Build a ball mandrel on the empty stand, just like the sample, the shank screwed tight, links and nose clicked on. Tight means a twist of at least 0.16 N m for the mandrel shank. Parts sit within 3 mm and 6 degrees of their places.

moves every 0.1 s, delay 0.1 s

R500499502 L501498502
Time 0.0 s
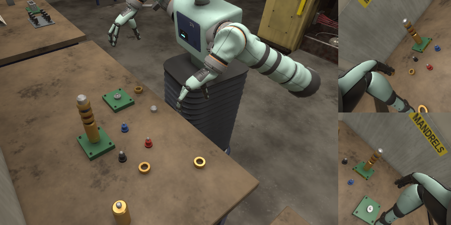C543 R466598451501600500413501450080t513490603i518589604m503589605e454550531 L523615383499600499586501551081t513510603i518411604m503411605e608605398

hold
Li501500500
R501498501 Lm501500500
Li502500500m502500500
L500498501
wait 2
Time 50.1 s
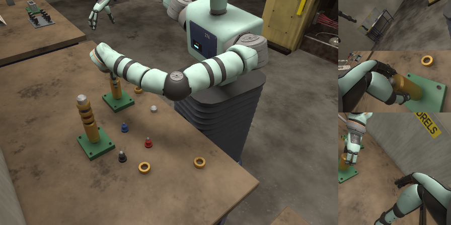C543 R431608509501600500425501434080t513490603i518589604m503589605e476575592 L447648455499600501525501403043t517489605i520433606m504434606e513608394

L502498499500452500500t497501500i500499500
L502498500500447501500t498499500
L502498501500448501500
L501498501501453501500i500501500
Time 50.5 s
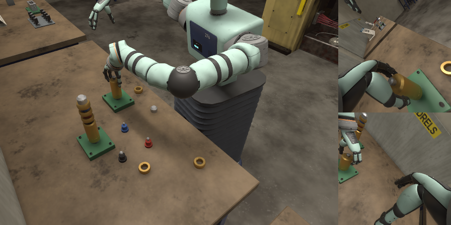C543 R431608509501600501425501434080t513490603i518589604m503589605e476575593 L447648455499600499580501440052t514493605i520428605m505429605e516597388

L501497500501460501500
L501489499500476500500
L502479499
L505473496
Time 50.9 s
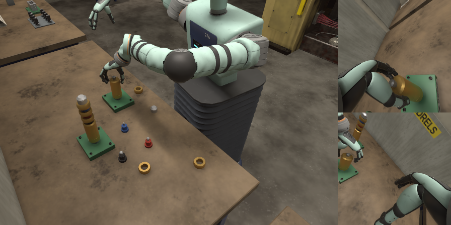C543 R431608509501600500425501434080t513490603i518589604m503589605e476575592 L447646455498600500600502492051t513492604i520429605m505429605e514587393

L509471490
L516478475500499501500
L522489460500497501500
L524498452500496500500
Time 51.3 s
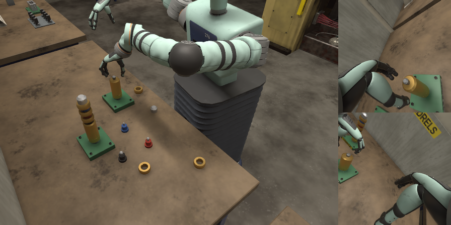C543 R431608509501600500425501434080t513490603i518589604m503589605e476575592 L451636450497600499600503493051t513492604i520429605m505429605e519581388

L523503449500495500500
L520506448500495500500
L517508448499495500500
L514510448499494500500
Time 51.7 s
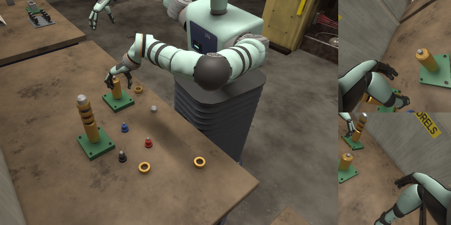C543 R431608509501600500425501434080t513490603i518589604m503589605e476575593 L460637428496600500600504500051t513492604i520429605m505429605e535582373

L512511447500494500500
L509512447500495501500
L507514448500495501500
L504517449500494501500
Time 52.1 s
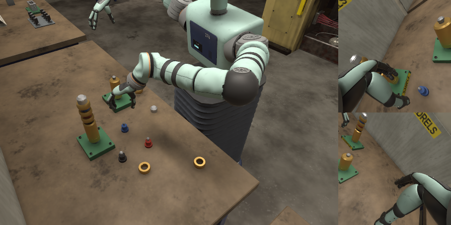C543 R431608509501600500425501434080t513490603i518589604m503589605e476575593 L465642405495600499600505508051t513492604i520429605m505429605e551586364

L501519451499495501500
L499522455499496501500
L498525460499497501500e505512497
L498523474500498500500
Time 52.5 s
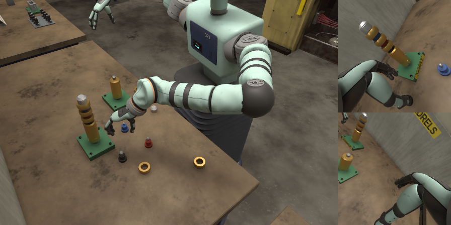C543 R431608509501600500425501434080t513490603i518589604m503589605e476575593 L466651383494600499599506516051t513492604i520429605m505429605e559592360

L499518488
L500510496
L501502500
hold
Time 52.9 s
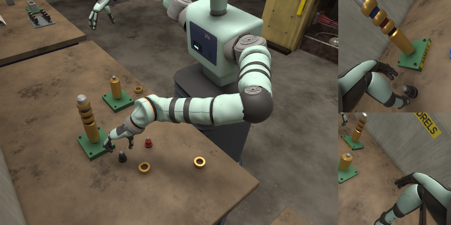C543 R431608509501600501425501434080t513490603i518589604m503589605e476575592 L465660376494600499598506517051t513492604i520429605m505429605e559596360

hold
hold
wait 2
L500498501
hold
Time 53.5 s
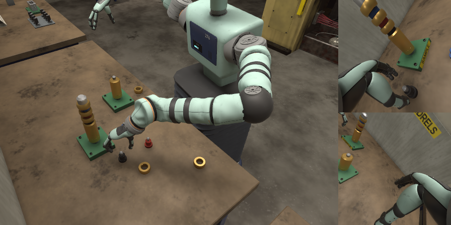C543 R431608509501600501425501434080t513490603i518589604m503589605e476575592 L465660376494600499598506517051t513492604i520429605m505429605e559596360

hold
hold
L501506500
L501514500
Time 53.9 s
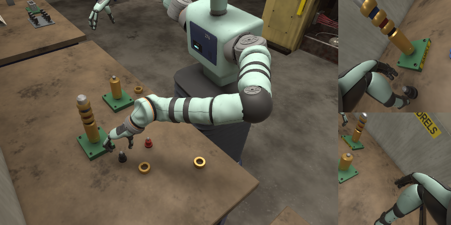C543 R431608509501600501425501434080t513490603i518589604m503589605e476575592 L464660376494600499598506517051t513492604i520429605m505429605e559596360

L501518500
L501518499
L501515500
L501510501
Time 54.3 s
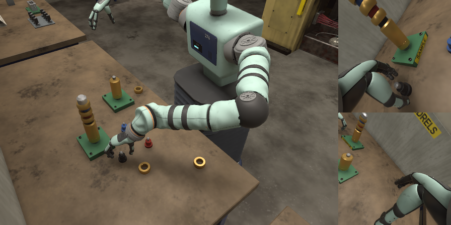C543 R431608509501600501425501434080t513490603i518589604m503589605e476575592 L464668376494600499598506517051t513492604i520429605m505429605e558600360

hold
L501500500
hold
hold
Lt499497500i500503500m500502500
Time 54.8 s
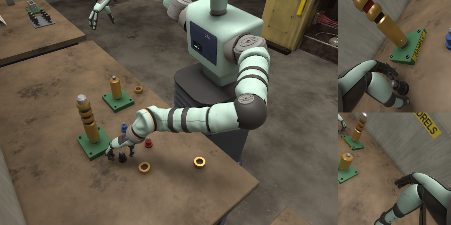C543 R431608509501600501425501434080t513490603i518589604m503589605e476575593 L464670376494600499598506517051t513492604i520429605m505429605e557602360

Lt499491500i500508500m500508500
Lt500488500i500512500m500512500
L501498500500501500500t500488500i500512500m500512500
Lt500489500i500513500m500512500
Lt500490500m500511500
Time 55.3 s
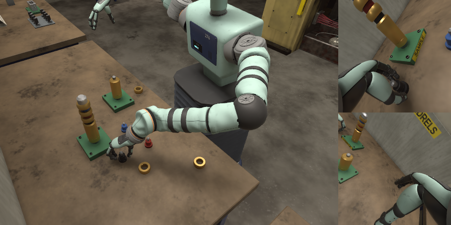C543 R431608509501600501425501434080t513490603i518589604m503589605e476575592 L464670376494600499598506517030t513482605i520440606m505439605e557602360

L501498501500499501500t500491500i500506500m500505500
L501497501t500502500i500502500m500505500
L501489501t501495498i499505499m500503499
L501479503t502483494i498510496m500508496
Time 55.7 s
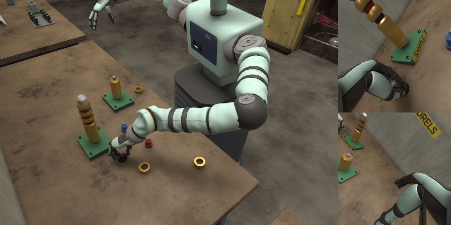C543 R431608509501600501425501434080t513490603i518589604m503589605e476575592 L464670376494600499598507517017t512477605i521447606m505447606e557602360

L499469512t503472488i497514494m500511494
L497462522500501500500t503473489
L495462531500502499500t503471487i497515494m499513494
L494465537500503499500i498516494e484481507
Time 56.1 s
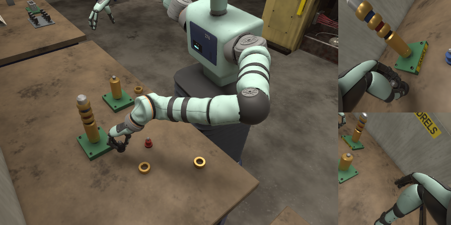C543 R431608509501600501425501434080t513490603i518589604m503589605e476575593 L463658381493600499598507517014t513475604i520449605m506448605e557596360

L493469540500504500500e481483509
L492473542500505500500t503473488e479487510
L492477545500505500500t503474489i496515494e475489512
L492479547500504500500t503476490i496513495m500513494e472489515
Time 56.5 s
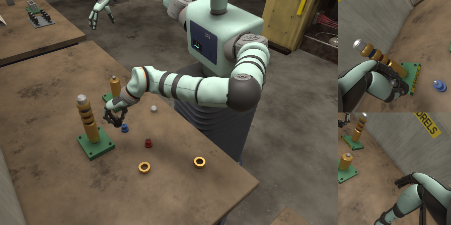C543 R431607509501600501425501434080t513490603i518589604m503589605e476574593 L460645398494600499599506511013t512474604i522450605m504448605e550589364

L491480548500504500500t503477491i496512495m500512494
L491481548500505500500t503478492m500511495
L493484548501505500500t503479492
L493485548501505501500i498512496
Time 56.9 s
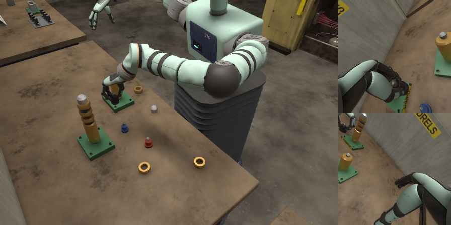C543 R431608509501600501425501434080t513490603i518589604m503589605e476575592 L455637419494600499600506504014t512475604i520449605m504448605e537584371

L492487548500505501500m500510495
L492489548500504500500
L493493547500503500500
L494497543
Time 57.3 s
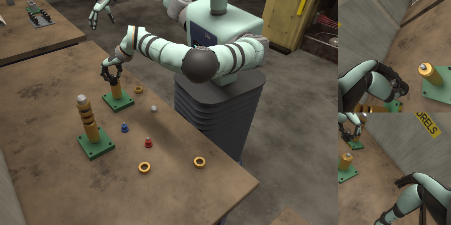C543 R431608509501600501425501434080t513490603i518589604m503589605e476575592 L451632440494600499600506497013t512475604i521449606m504448605e525580382

L496503531501501501500
L498506518
L500504507t503480493
hold
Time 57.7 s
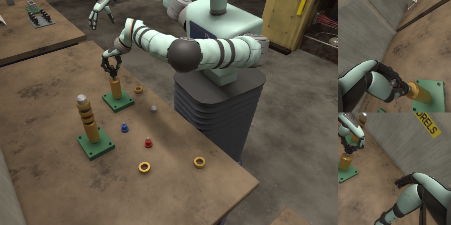C543 R431608509501600500425501434080t513490603i518589604m503589605e476575592 L448633455494600500600506496013t512475604i521449606m504448605e517580392

hold
L502498500
hold
L501500500501500500500
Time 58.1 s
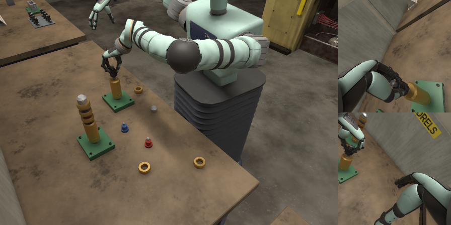C543 R431608509501600500425501434080t513490603i518589604m503589605e476575592 L448634455494600500600506496014t512475604i521450606m504448605e516580392

L500502500503500500500
L501503499
L502503499
L502503500
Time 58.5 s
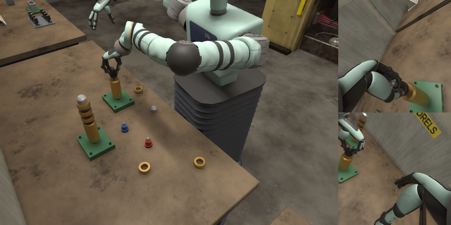C543 R431608509501600500425501434080t513490603i518589604m503589605e476575592 L448635455494600503600506496014t512475604i521450606m504448605e516582391

L501503500
L501503500
L502504500t503478492
L502504500
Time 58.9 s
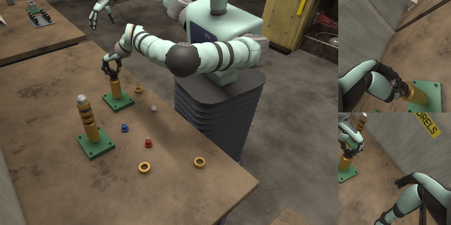C543 R431608509501600500425501434080t513490603i518589604m503589605e476575593 L448637456494600503600506496014t512475604i521450606m504448605e516583391

L502503499
L502503499
L502504500
L502504500
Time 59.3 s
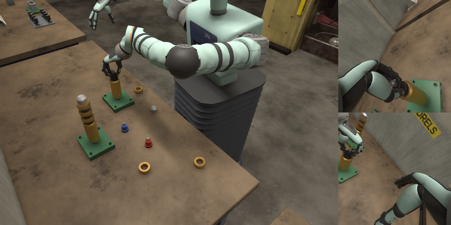C543 R431608509501600500425501434080t513490603i518589604m503589605e476575592 L448639455493600503600507496013t512475604i521450606m504448605e516584391

L502504500500500500500
L501501500
L501499500t503477491i497512495m500511496
L502497500
L502496499
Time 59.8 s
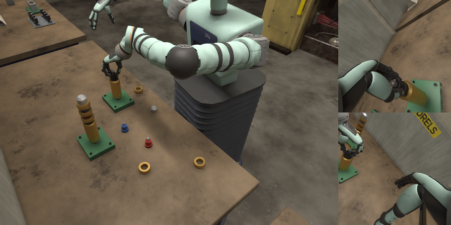C543 R431608509501600501425501434080t513490603i518589604m503589605e476575592 L448639456493600503600507496013t512475604i521450606m504448604e516585391

L501496499
hold
hold
Lt503478492
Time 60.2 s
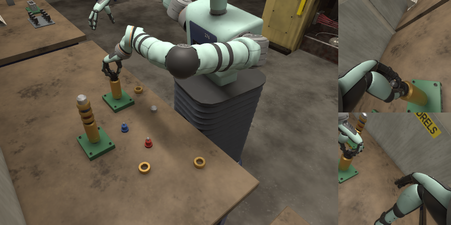C543 R431608509501600500425501434080t513490603i518589604m503589605e476575592 L447639456493600503600507496013t512475604i520449605m504448605e516584391

L502497500t502488497i499507498m500506498
L502498500t500499500i500501500m500501500
L502499499500499500500t500501500i500499500m500499500
Lt500501500i500498500m500498500
L502500500500499500500t500501499i499498499m500498499
Lt500502500i499498500m500498500
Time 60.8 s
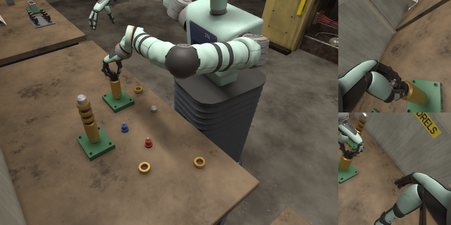C543 R431608509501600500425501434080t513490603i518589604m503589605e476575592 L448639455493600502600507497018t512477604i521447606m504446606e516584391

L502499499500499500500t500507500i500490500m500492500
L502498499t501512500i500484499m501486500
L501493500t501516500i500482499m501483500
L501485500t501513500i500486500m501486500
